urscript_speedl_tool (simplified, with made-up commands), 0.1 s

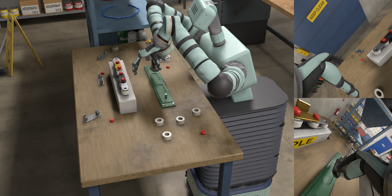R 7 844 1637, -3 99 13, -23 -13 96, 0, tips 13 34 104, 21 45 106, 5 48 105. L -27 668 1279, 0 100 0, 98 0 19, 81, tips 13 10 103, 18 -89 104, 3 -90 105. Base. Camera 936, -2 53 85, 100 4 0

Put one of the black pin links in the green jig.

right: speedl(in_tool([-0.016, -0.015, 0.063, 0.00, -0.08, 0.06]), a=5)
right: rq_move(255)
right: set_thumb([0.000, 0.000, 0.000])
right: set_index([0.000, 0.000, 0.000])
right: set_middle([0.000, 0.000, 0.000])
left: speedl(in_tool([0.000, 0.000, 0.000, 0.00, 0.00, 0.00]), a=5)
left: rq_move(0)
left: set_thumb([0.000, 0.000, 0.000])
left: set_index([0.000, 0.000, 0.000])
left: set_middle([0.000, 0.000, 0.000])
set_base([0.000, 0.000, 0.00])
